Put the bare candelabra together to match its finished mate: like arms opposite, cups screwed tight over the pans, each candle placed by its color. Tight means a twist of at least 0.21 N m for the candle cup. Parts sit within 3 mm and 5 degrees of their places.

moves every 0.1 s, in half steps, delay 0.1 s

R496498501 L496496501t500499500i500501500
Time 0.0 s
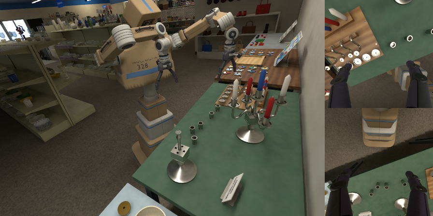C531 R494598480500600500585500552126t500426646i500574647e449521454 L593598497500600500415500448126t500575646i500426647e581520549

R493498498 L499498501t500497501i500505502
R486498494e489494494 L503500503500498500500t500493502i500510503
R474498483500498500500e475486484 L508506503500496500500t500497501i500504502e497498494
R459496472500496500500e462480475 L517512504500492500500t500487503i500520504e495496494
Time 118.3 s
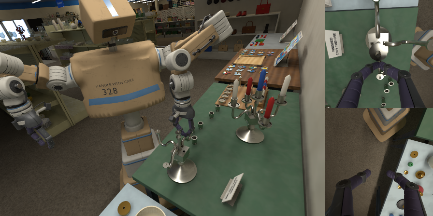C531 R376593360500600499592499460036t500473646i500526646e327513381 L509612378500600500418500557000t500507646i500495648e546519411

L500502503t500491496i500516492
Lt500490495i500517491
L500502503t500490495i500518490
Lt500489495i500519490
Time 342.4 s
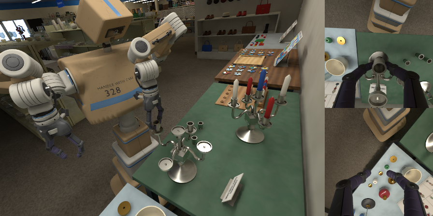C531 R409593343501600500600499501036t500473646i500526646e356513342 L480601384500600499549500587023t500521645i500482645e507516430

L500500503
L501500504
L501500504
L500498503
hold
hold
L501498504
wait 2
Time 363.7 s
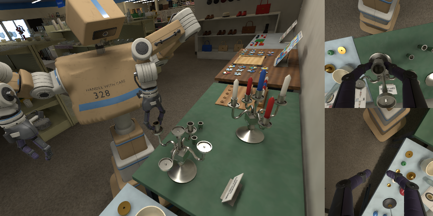C531 R382593345501600500598499480036t500473646i500526646e329513355 L480602384500600500574499568024t500519646i500479647e519514418

L500498503500598500500
L500500503499598501500
L500500503499598501500
L500498503501598501500
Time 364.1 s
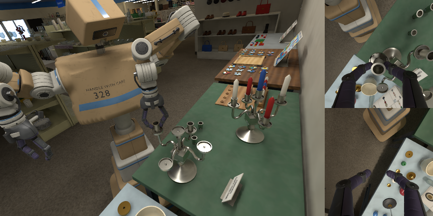C531 R382593345501600500598499480036t500473646i500526646e329513355 L480602384500600500600500495024t500519646i500479647e518512419

L498498504501596501500
L498498504500596500500
L498500504500596500500
L498500504500596500500
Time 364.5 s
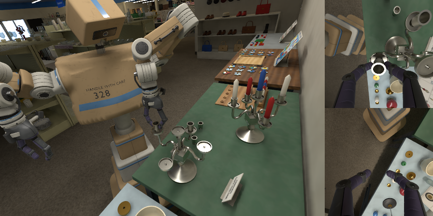C531 R382593345500600500598499480036t500473646i500526646e329513355 L480602384500600500579500439024t500520646i500480647e517510419

L498498504500596503500
L500498506501598501500
L498498504501600501500
L498500504500598500500
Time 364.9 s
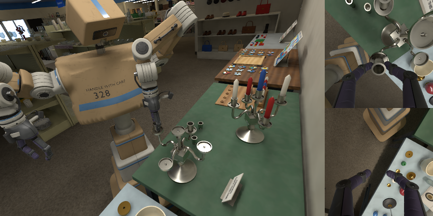C531 R382593345501600500598499480036t500473646i500526646e329513355 L480602384500600501522501403024t500520646i500480647e516509420

L498500504499598501500
L500498506500598500500
L500498506501598501500
L497498505501598501500
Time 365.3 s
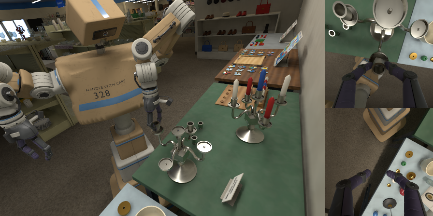C531 R382593345501600500598499480036t500473646i500526646e329513355 L480602383501600500454501411024t500520646i500480647e514507421

L498500504501596501500
L500500506500600500500
L500500506500600500500
L500500506500598500500
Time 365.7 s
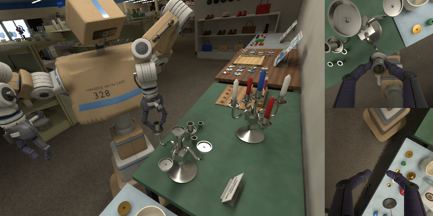C531 R382593345501600500598499480036t500473646i500526646e329513355 L480602383501600501408501462024t500520646i500480647e512505422

L500498506501596501500
L500498506501598501500
L501500504500594503500
L501500504499578501500
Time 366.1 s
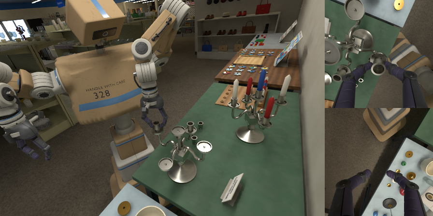C531 R382593345501600500598499480036t500473646i500526646e329513355 L480602384501600501405500530024t500519646i500479647e510503423

L501500504500556500500
L500500503500530500500
L500498503500512500500
hold
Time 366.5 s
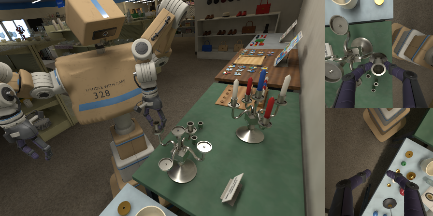C531 R382593345501600500598499480036t500473646i500526646e329513355 L480602384501600500421500561024t500519646i500479647e509501423

hold
Lt500492497i500512496
Lt500497499i500504499
Lt500501500i500499500
Lt500503500i500497500
Lt500505500i500496500
Lt500509500i500493500
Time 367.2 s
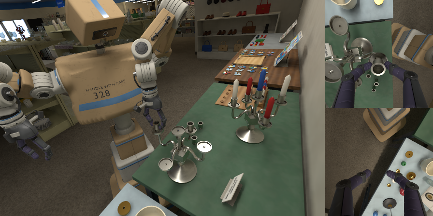C531 R382593345501600500598499480036t500473646i500526646e329513355 L480602384501600500421500561029t500521646i500476647e509501424

Lt500506500i500495500
Li500498500
hold
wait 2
L503498503500488500500
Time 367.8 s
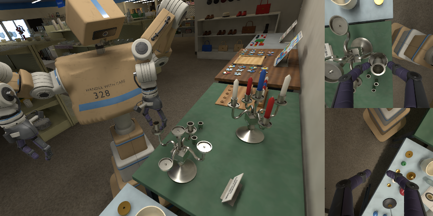C531 R382593345501600500598499480036t500473646i500526646e329513355 L480602384501600500420500561040t500528646i500472647e509501423

L504496502500476500500
L504496502500462500500
L503496503500450500500
L501498504500426500500
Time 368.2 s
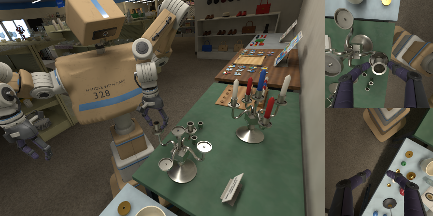C531 R382593345501600500598499480036t500473646i500526646e329513355 L480602384501600501410500543040t500528646i500472647e510502423

L500498503500406500500e509512495
L500498503500398500500e509512495
L501498504499396499500e510512493
L500498503499396499500e512514492
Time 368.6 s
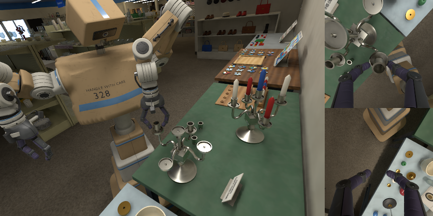C531 R382593345501600500598499480036t500473646i500526646e329514355 L480602384500600501402500479040t500528646i500472647e512504423

L501498501499394499500e510516491
L501498501500394500500e510516491
L501498504500392500500e510514491
L501498504500394500500e509514492
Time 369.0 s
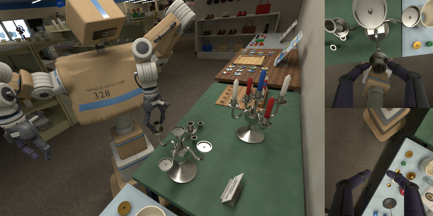C531 R382593345501600500598499480036t500473646i500526646e329513355 L480602384500600501452501412040t500528646i500472647e515507421

L500498503500394500500
L501498501500394500500
L500498503499394499500
L501498504499394499500
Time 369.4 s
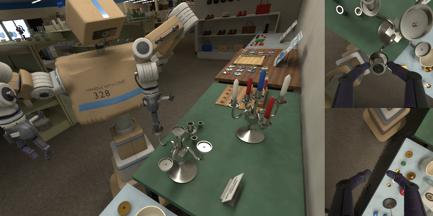C531 R382593345501600500598499480036t500473646i500526646e329513355 L481601383500600500517500402040t500528646i500472647e517510420

L501498504500394500500
L500498503500392500500e505512493
L500498503500394500500e500510494
L501498504500396500500e502512493
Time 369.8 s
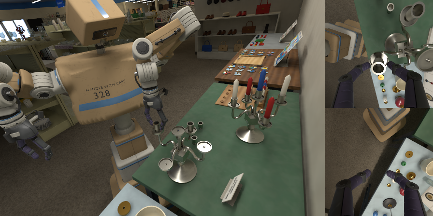C531 R382593345501600500598499480036t500473646i500526646e329513355 L481601384500600500580500441040t500528646i500472647e519513419

L501498504500394500500e503512495
L500498503500394500500e496500498
L500498503500396500500e496500498
L500498503500394500500e500502497
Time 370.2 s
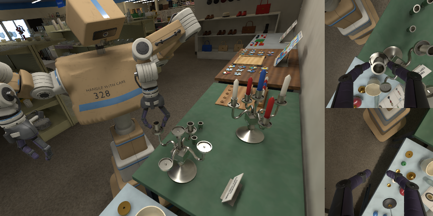C531 R382593345501600500598499480036t500473646i500526646e329514355 L480602384500600500599500512040t500528646i500472647e519514418

L501498504500392500500e499498499
L503498503500394500500
L501498504500396500500e503506497
L500498503500412500500
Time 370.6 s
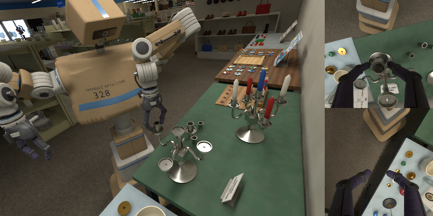C531 R382593345501600500598499480036t500473646i500526646e329513355 L480602384500600501563499577040t500528646i500472647e519514418

L500498503500438500500
L501498504500468500500
L503498503499488499500
hold
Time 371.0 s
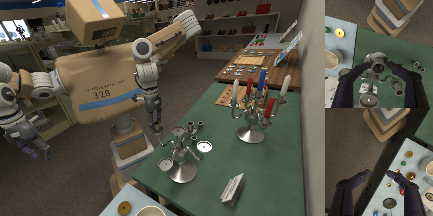C531 R382593345501600500598499480036t500473646i500526646e329513355 L480602384500600501530499595040t500528646i500472647e520516417

L500498503
Lt500494500i500506500
hold
Lt500494500
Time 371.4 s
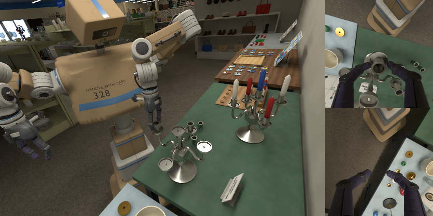C531 R382593345501600500598499480036t500473646i500526646e329513355 L480602384501600500530499596035t500526646i500474647e519515417

Lt500494500i500506500
Lt500494500i500506500
Lt500498499i500502499
Lt500495498i500508497
Lt500492496i500514495
Lt500490496i500516494
hold
Lt500490497
Li500515495
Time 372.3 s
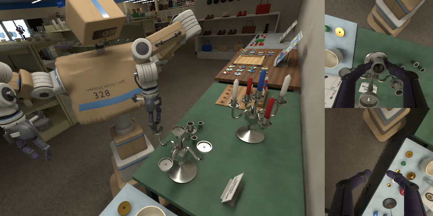C531 R382593345501600500598499480036t500473646i500526646e329513355 L480602384501600500530499596025t500520646i500479646e519515417

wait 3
L500496503
hold
hold
L500496503499510501500
L498498504499530501500
L500498503501554501500
L500498503501576501500
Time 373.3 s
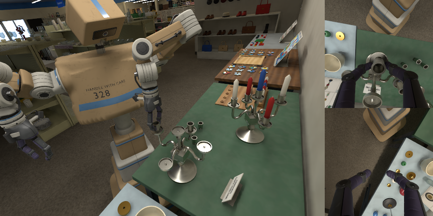C531 R382593345501600500598499480036t500473646i500526646e329513355 L480602384501600500543500591025t500520646i500479646e520515417

L500498503500590500500
L498500504500596500500
L498500504500596500500
L501500504499594501500
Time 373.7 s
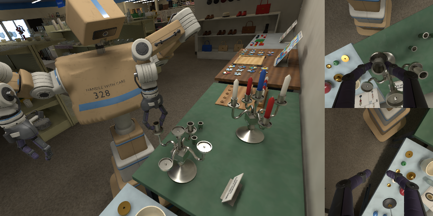C531 R382593345501600500598499480036t500473646i500526646e329513355 L480602384501600500588499548025t500520646i500479646e518514418

L501500504499596501500
L501498504500596500500
L500500503501596501500
L501500504501598501500
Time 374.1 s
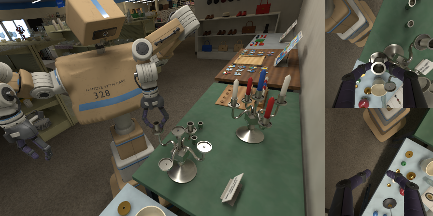C531 R382593345501600500598499480036t500473646i500526646e329513355 L480602384500600500598500481025t500520646i500479646e518512419

L501498504500594500500
L500500506500594500500
L501500504500596500500
L500498503500594500500
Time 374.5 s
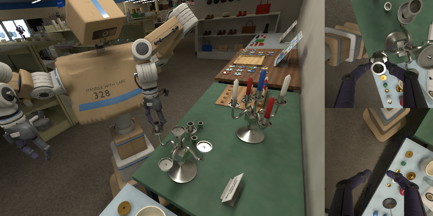C531 R382593345501600500598499480036t500473646i500526646e329513355 L480602384500600500564500423024t500520646i500479646e517510419

L501498504500594500500
L501500504501596501500
L501500504501596501500
L501498501499596501500
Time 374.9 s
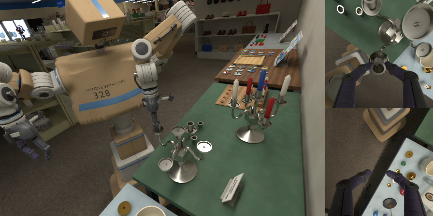C531 R382593345501600500598499480036t500473646i500526646e329513355 L480602384500600501500501400024t500520646i500479646e515508420

L501498501499594501500
L501500501500596500500
L503500503500596500500
L501498504500596500500
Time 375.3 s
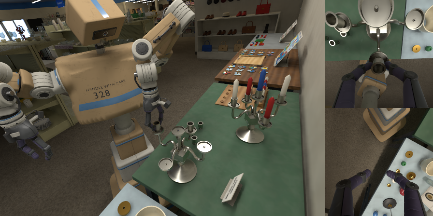C531 R382593345501600500598499480036t500473646i500526646e329513355 L480602384500600501437501422025t500520646i500479646e514507421

L503498503500596500500
L501500501500598500500
L501500501501596501500
L503498503500596500500
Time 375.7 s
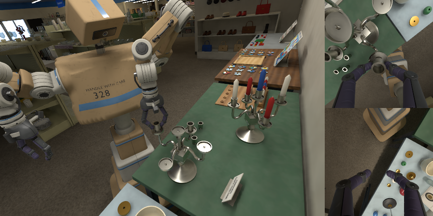C531 R382593345501600500598499480036t500473646i500526646e329513355 L480602384500600501402501480024t500520646i500479646e512505422

L501498501499596501500
L501498501499594501500
L500500503500584500500
L501500504500568500500
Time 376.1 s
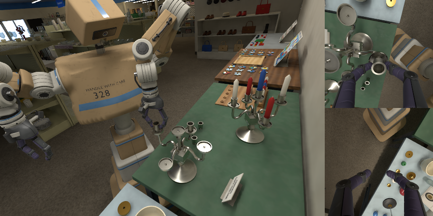C531 R382593345501600500598499480036t500473646i500526646e330513355 L480602384500600500411500546025t500520646i500479646e510503423

L503498503500544500500
L501498501
L500498503500504500500t500491497i500512496
Lt500494498i500508498
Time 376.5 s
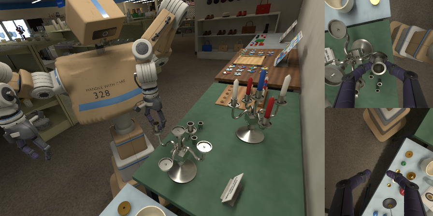C531 R382593345501600500598499480036t500473646i500526646e329513355 L480602384501600501426500567025t500520646i500479646e509502423

Lt500495498i500506498
Lt500497499i500503499
Lt500499500i500501500
Lt500502500i500499500
Lt500504500i500497500
Lt500507500i500494500
Li500494500
Li500497500
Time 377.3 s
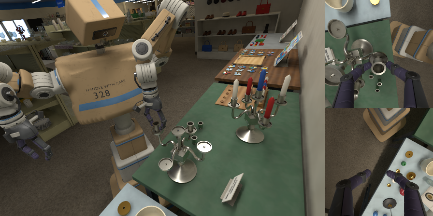C531 R382593345501600500598499480036t500473646i500526646e329513355 L480602384501600501426500567037t500527646i500473647e509502423

Lt500501500
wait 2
L501496501500488500500
L501496501500476500500
L501496504500462500500
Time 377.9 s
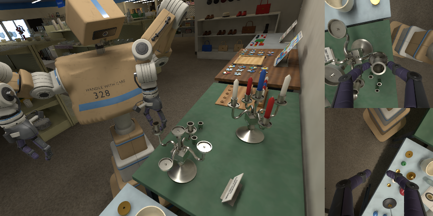C531 R382593345501600500598499480036t500473646i500526646e329513355 L480602384501600501424500565040t500528646i500472647e509502423

L501498504500450500500
L501498504500426500500
L500498503500406500500
L500498503499396499500
